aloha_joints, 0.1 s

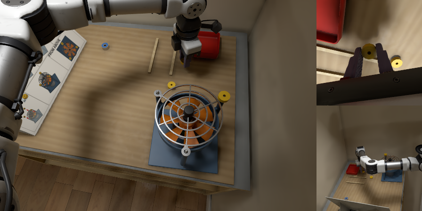R joints -10 90 100 87 89 80 -6, 717 -303 60, -1 1 -100, -94 -34 1, 26. Torso joints 675. Base. Camera 274 -255 605, 44 7 -90, 2 -100 -6
[-0.182, 1.567, 1.750, 1.513, 1.558, 1.401, -0.103, 0.24, 0.675, 0.000, 0.000, 0.000]

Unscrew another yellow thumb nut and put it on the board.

[-0.171, 1.524, 1.786, 1.486, 1.598, 1.354, 0.115, 0.00, 0.675, 0.000, 0.000, 0.000]
